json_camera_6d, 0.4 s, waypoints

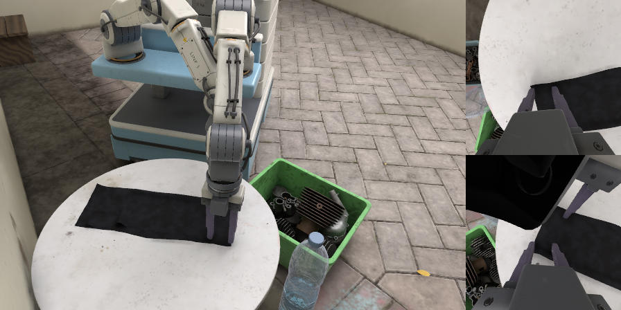R -15 117 851, 5 99 16, -99 7 -16, 35. L -26 176 777, -6 82 57, -98 -17 14, 36. Camera 960, 4 -78 -62
{"right": {"position": [-0.015, 0.117, 0.851], "rotation": [0.166, 0.152, -0.974, -0.985, 0.074, -0.156], "gripper": 0.035}, "left": {"position": [-0.026, 0.176, 0.777], "rotation": [-0.210, 0.551, -0.808, -0.976, -0.165, 0.141], "gripper": 0.036}}

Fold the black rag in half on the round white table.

{"right": {"position": [-0.015, 0.119, 0.853], "rotation": [0.165, 0.151, -0.975, -0.985, 0.074, -0.156], "gripper": 0.035}, "left": {"position": [-0.026, 0.179, 0.779], "rotation": [-0.217, 0.549, -0.807, -0.975, -0.170, 0.146], "gripper": 0.036}}
